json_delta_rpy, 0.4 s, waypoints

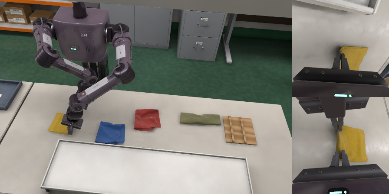R 368 -27 830, 49 -30 -82, 1 -94 35, 8. L 462 -27 828, -15 -34 -93, 2 -94 34, 4. Base. Camera 1401 468 2130, -69 -4 -72, -9 100 3

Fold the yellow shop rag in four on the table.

{"right": {"position": {"x": -0.1, "y": -0.2, "z": 0.1}, "rotation": {"roll": 0.1, "pitch": 0.1, "yaw": -0.1}, "grip": 0.17}, "left": {"position": {"x": 0.2, "y": 0.1, "z": 0.3}, "rotation": {"roll": -0.2, "pitch": 0.2, "yaw": 0.0}, "grip": 0.17}}
